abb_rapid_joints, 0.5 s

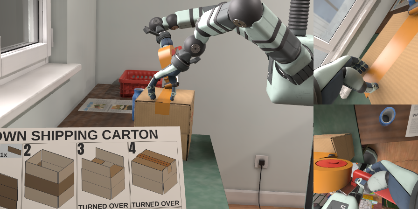R joints 126 28 21 61 -8 -103 62, 488 -207 1054, -64 76 -13, 0 -16 -99, 13, tips 23 27 103, 18 55 106, 4 51 105, -10 47 100. L joints 135 41 55 123 58 9 -17, 489 177 966, 0 0 -100, -100 9 0, 47, tips 13 -10 105, 18 -70 105, 3 -69 105, -10 -71 102. Torso joints 672. Base. Camera 314 1687 1274, 13 -97 -22, -99 -14 4
T_ROB_R: MoveAbsJ [126.2,28.2,20.9,61.0,-7.8,-103.5,62.4], vmax, fine, tool0;
T_ROB_R: g_MoveTo 12.9;
T_ROB_R: Set_thumb [23.0,27.5,103.1];
T_ROB_R: Set_index [17.9,55.2,106.2];
T_ROB_R: Set_middle [3.5,50.7,104.9];
T_ROB_R: Set_ring [-10.1,47.3,100.1];
T_ROB_L: MoveAbsJ [135.4,40.6,54.9,122.8,58.5,9.4,-16.8], vmax, fine, tool0;
T_ROB_L: g_MoveTo 47.3;
T_ROB_L: Set_thumb [13.0,-9.7,104.7];
T_ROB_L: Set_index [17.7,-70.1,104.9];
T_ROB_L: Set_middle [3.3,-69.2,104.8];
T_ROB_L: Set_ring [-10.4,-71.1,102.3];
Set_torso [672.0];
Set_base [0.0,0.0,0.0];

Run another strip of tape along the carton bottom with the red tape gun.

T_ROB_R: MoveAbsJ [100.7,39.3,43.3,48.2,-6.9,-110.0,48.5], vmax, fine, tool0;
T_ROB_R: g_MoveTo 0.4;
T_ROB_R: Set_thumb [19.0,62.8,83.0];
T_ROB_R: Set_index [16.2,24.7,91.0];
T_ROB_R: Set_middle [4.0,38.6,98.5];
T_ROB_R: Set_ring [-9.9,44.9,99.3];
T_ROB_L: MoveAbsJ [135.1,40.9,54.6,123.2,58.3,9.9,-16.9], vmax, fine, tool0;
T_ROB_L: g_MoveTo 48.4;
T_ROB_L: Set_thumb [12.8,-9.0,104.9];
T_ROB_L: Set_index [17.7,-70.3,104.9];
T_ROB_L: Set_middle [3.3,-70.0,105.1];
T_ROB_L: Set_ring [-10.4,-71.0,102.3];
Set_base [0.1,0.1,0.0];
